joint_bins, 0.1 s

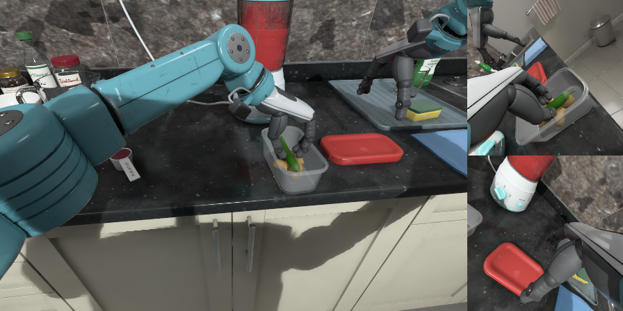R joints 132 55 -96 84 -95 74 -151, 645 -350 1026, 0 0 -100, 100 0 0, 96, tips 15 -16 121, 21 108 123, 4 110 123. L joints 112 -10 -81 41 113 -64 -37, 596 -163 949, 0 -10 -99, -8 99 -10, 16, tips 15 -31 124, 21 -63 126, 4 -62 124. Torso joints 155. Camera 226 -9 1221, 80 -9 -59, -11 -99 0

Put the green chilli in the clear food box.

128 128 128 128 128 128 128 255 128 128 128 128 128 128 128 128 128 128 128 128 128 128 128 128 63 128 128 128 128 128 128 128 128 128 128
